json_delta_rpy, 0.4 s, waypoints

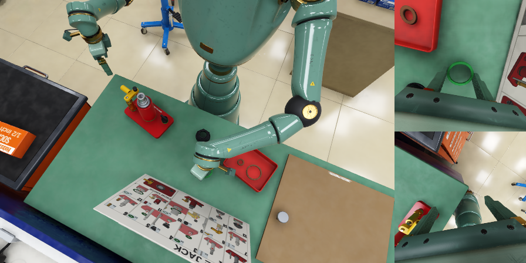R 390 -310 132, 0 0 -100, -60 -80 0, 110. L 498 247 27, 0 0 -100, 100 -5 0, 59. Base. Camera 660 321 853, -30 -21 -93, -58 81 1

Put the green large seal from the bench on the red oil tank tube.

{"right": {"position": {"x": 0.2, "y": -0.1, "z": -0.2}}, "left": {"position": {"x": -15.6, "y": -94.5, "z": 116.5}, "rotation": {"roll": 0.0, "pitch": 0.1, "yaw": 0.0}, "grip": 0.48}}
